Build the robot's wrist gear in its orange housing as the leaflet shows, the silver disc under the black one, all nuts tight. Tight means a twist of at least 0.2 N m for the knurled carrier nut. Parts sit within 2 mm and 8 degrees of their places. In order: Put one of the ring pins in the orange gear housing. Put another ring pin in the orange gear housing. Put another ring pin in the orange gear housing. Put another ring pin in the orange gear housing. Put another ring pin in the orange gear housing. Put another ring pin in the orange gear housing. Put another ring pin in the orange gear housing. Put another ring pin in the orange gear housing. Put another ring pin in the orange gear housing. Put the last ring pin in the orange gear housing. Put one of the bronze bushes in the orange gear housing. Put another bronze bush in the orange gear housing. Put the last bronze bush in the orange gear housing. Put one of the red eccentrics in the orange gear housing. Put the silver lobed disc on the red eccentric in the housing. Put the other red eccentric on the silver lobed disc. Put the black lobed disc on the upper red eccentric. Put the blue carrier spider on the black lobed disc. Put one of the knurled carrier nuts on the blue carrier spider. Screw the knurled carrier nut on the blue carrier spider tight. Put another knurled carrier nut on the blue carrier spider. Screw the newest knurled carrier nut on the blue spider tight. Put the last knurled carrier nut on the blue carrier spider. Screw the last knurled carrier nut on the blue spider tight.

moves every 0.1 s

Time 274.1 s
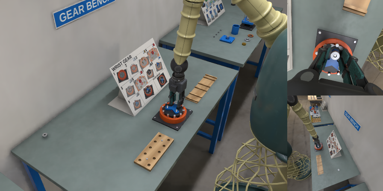C538 R547738533501600499584498446035e568562531

R500500499500470500500
R500500500500470500500
R500500500500470500500
R500500500500469500500
R500499500500469500500
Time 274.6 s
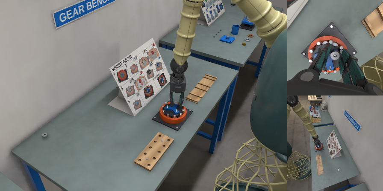C538 R547738533502600500600498501035e569563533

R500499500500470500500
R500500499500470500500
R501500499500470500500
R501500499500470500500
R500500500500470500500
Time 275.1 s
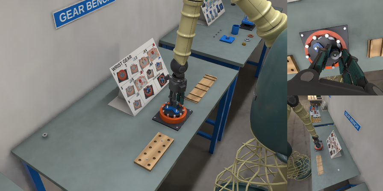C538 R547738533502600501583498556035e569563536

R500500500500470500500
R500499500500473500500
R500499500500484500500
hold
hold
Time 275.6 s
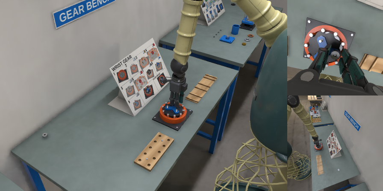C538 R547738533501600501557499582035e569563538

hold
hold
R500500500
hold
hold
R500500500500500500465
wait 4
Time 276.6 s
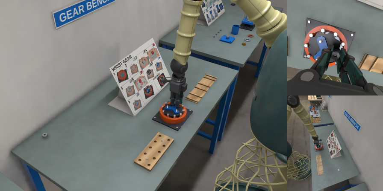C538 R547738533501600501557499582022e569563539

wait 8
R500500499
hold
hold
hold
hold
R500500500
hold
hold
R500500500500503500500
R500500500500515500500
R500500500500527500500
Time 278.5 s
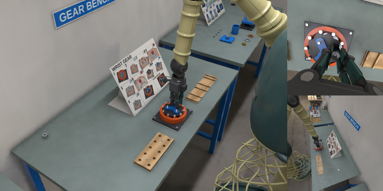C538 R547738533501600501569499572022e569563538

R500500500500528500500
R500500500500517500500
hold
hold
R500500500500500500515
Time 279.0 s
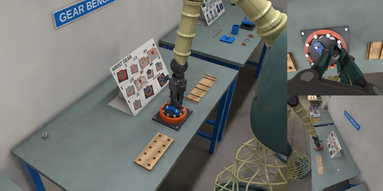C538 R547738533501600500583499556022e569563536

R500500500500500500513
hold
hold
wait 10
R500500499501500500465
hold
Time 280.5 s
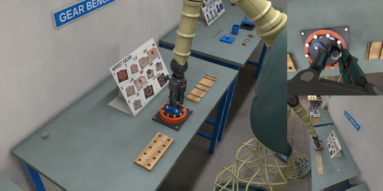C538 R547739533502600501583498556030e569563535

R500499499500500500500
R500499500
hold
hold
hold
hold
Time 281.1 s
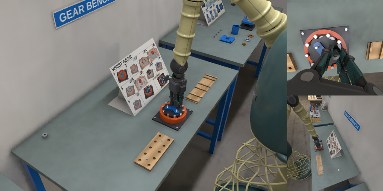C538 R547739533502600501583498556022e569563535

hold
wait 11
R500499500500502500500
R500499500500507500500
R500499500500512500500
R500499500500515500500
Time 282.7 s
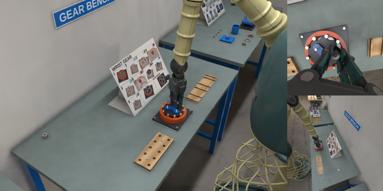C538 R547739533502600501589498545022e569563535

R500499499500516500500
R500499499500516500500
R500499499501515500500
R500499499501515500500
R500499499500515500500
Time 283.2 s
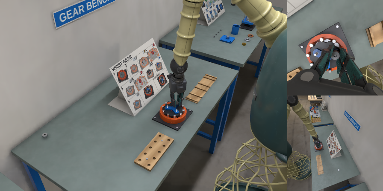C538 R547739533502600501598498517022e568563532

R501499500500515500500
R501499500500515500500
R501499500501515500500
R500499499501515500500
R500499499500515500500
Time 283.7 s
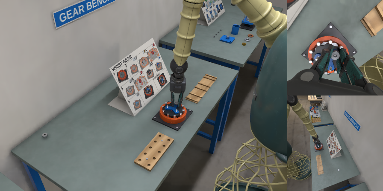C538 R547739533502600501599498489022e568563530

R500499500500516500500
R500499500500516500500
R500499500501515500500
R500499500501515500500
R500499500500514500500
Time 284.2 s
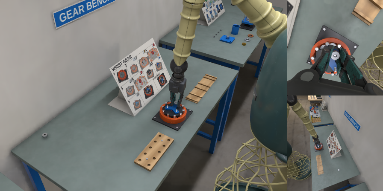C538 R547739533502600500592498460022e568563528

R500499500500508500500
hold
hold
R500499500500503500500
R500499500501516500500
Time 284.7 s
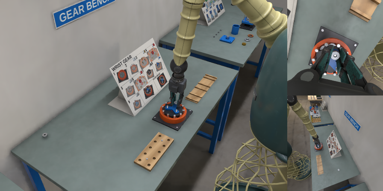C538 R547739533502600500588498452022e568563527

R500499500501528500500
R500499500501532501500
R501499499501533501500
R501499499501533500500
R501499499501533500500
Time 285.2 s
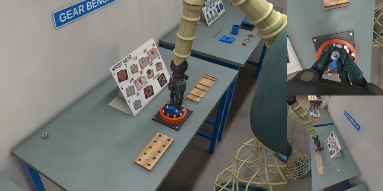C538 R547739533502600500544499410022e567563523

R500499499501534500500
R500499500501534500500
R500499500501534500500
R500499499501534500500
R500499499502534500500
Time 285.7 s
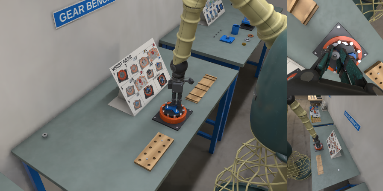C538 R547739533502600499480500402022e567563517

R500499499502532500500
R500499499501521500500
hold
hold
R500500500500500500514
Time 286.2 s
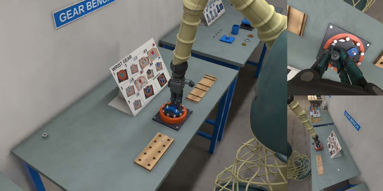C538 R547739533501600500456501410022e566564511

R500500500500500500513
hold
hold
hold
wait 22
Re500499504
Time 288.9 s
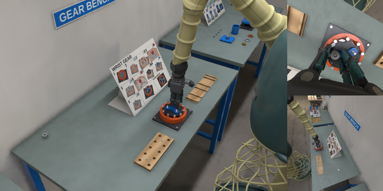C538 R547739533502600500456501410035e566564511

Re501498511
Re501498515
Re501498515
Re501498514
Re501499513
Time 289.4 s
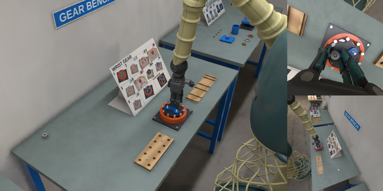C538 R547739533502600500456501410035e567563518

hold
Re500499507
hold
hold
hold
hold
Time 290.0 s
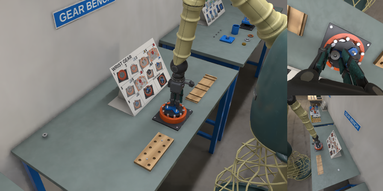C538 R547739533501600500456501410035e567563521

R500500500500494500500
R500500500500482500500
R500500500500473500500
R500500500499470500500
R500499499499469500500
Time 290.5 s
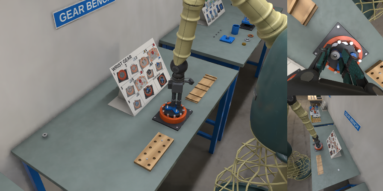C538 R547739533502600500490500400035e567563524

R500499500500470500500
R501500500500470500500
R501500499500470500500
R500500500499470499500
R500500500499470499500
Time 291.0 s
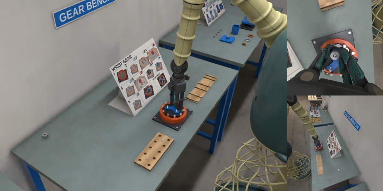C538 R547739533502600500546499411035e568563527

R500500500500469500500
R500500499500470500500
R500499499499470500500
R500499500499470500500
R500500501500470500500
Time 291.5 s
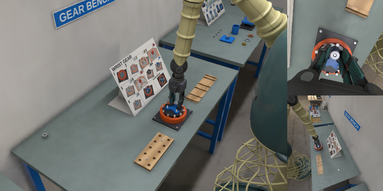C538 R547739533502600500588498452035e568563531

R500500500500470500500
R500500499500470500500
R500500500499470500500
R500500500499470500500
R500500500500470500500
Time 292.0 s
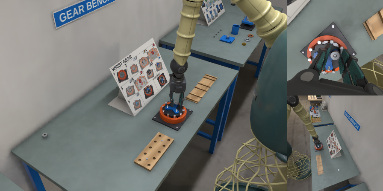C538 R547739533502600500600498508035e568563535

R500500499500470499500
R500499499500470499500
R500499500500470500500
R501500501499470500500
R501500500499470500500
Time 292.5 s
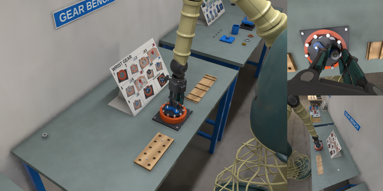C538 R547739533502600501579498561035e569563539

R500500500500470500500
R500500499500470500500
R500500499500475500500
R500500500500487500500
hold
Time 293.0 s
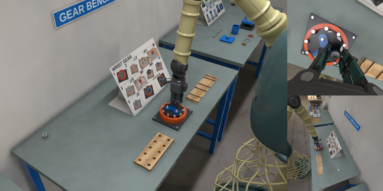C538 R547739533501600501544498590035e569563542

hold
hold
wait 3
R499499500500500500465
hold
hold
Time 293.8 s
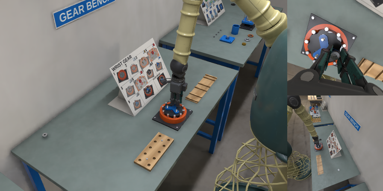C538 R547739533501600501544498590022e569563543

R500500500
hold
hold
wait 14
R500500500500507500500
R500500500500521500500
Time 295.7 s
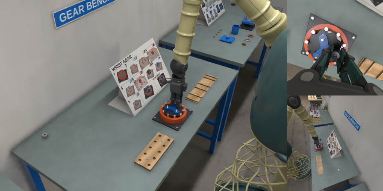C538 R547739533501600501548498588022e569563542

R500500500500531500500
R500500499501534500500
R500500499501534500500
R500500499501534500500
R501500499501533500500
